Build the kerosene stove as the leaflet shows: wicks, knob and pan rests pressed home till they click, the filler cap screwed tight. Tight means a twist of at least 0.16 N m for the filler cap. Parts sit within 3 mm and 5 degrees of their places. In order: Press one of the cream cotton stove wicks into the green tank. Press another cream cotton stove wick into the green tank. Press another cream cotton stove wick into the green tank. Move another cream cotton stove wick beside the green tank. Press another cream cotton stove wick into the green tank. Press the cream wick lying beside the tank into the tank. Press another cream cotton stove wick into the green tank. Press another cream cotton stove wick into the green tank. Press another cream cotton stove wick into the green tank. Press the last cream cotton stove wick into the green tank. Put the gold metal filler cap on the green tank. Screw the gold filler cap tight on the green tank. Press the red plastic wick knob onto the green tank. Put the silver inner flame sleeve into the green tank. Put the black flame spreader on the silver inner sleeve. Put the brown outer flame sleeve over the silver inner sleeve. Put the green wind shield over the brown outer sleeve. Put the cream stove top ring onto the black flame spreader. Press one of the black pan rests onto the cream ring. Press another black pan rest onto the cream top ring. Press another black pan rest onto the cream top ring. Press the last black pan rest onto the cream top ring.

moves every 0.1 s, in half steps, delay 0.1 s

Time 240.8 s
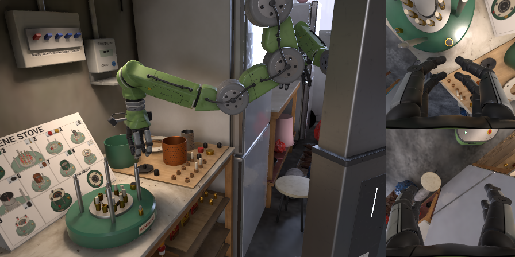C519 R627567592496600497409495458126t518426647i518574647m482574647r482426647e638530521 L457592463501600500460501592016t518516646i518484647m482484646r482516646e533546455

L560516580501532498500
L560516580501532498500
L558514579501532498500
L559516578501534498500
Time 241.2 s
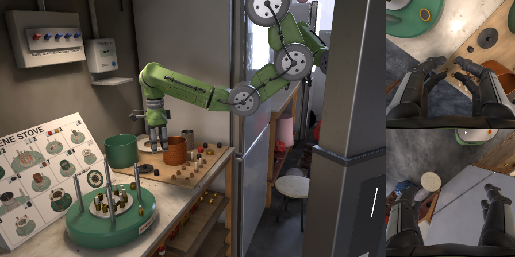C519 R627567593496600497409495458126t518426647i518574647m482574647r482426647e638530522 L469595480502600499483501599016t518516646i518484647m482484646r482516646e542548457

L559514578503534499500
L561514579503532499500
L560512580501530498500
L558514579501532498500
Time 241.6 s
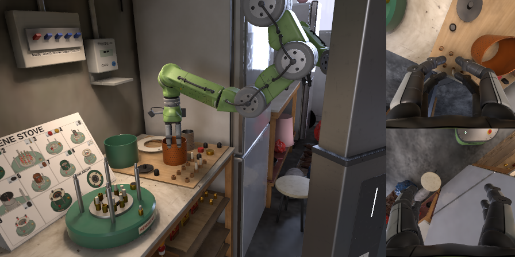C519 R627567593496600497409495458126t518426647i518574647m482574647r482426647e638530522 L482598498502600498507501600016t518516646i518484647m482484646r482516646e547550458

L558512579503532499500
L558512579503532499500
L558516577503532499500
L547538564501526498500
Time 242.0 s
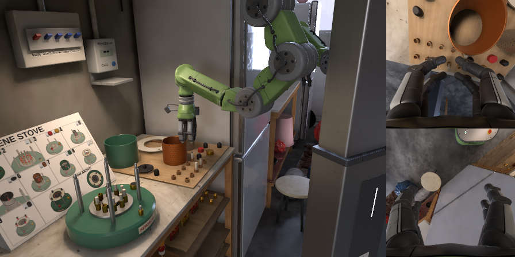C519 R627567593496600497409495458126t518426647i518574647m482574647r482426647e638530522 L493601513501600498528501596016t518516646i518484647m482484646r482516646e548551459

L532558544501516498500
L517568523503508499500
L503566506
L499554497
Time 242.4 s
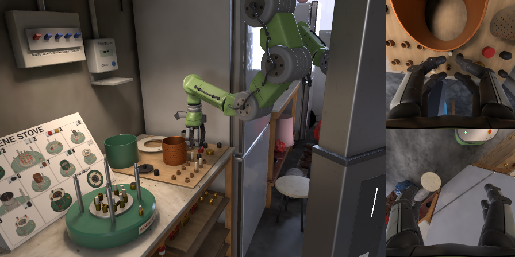C519 R627567593496600497409495458126t518426647i518574647m482574647r482426647e638530521 L499615522502600498539501592016t518516646i518484647m482484646r482516646e547555461

L499536495
L498516496
hold
L501500498
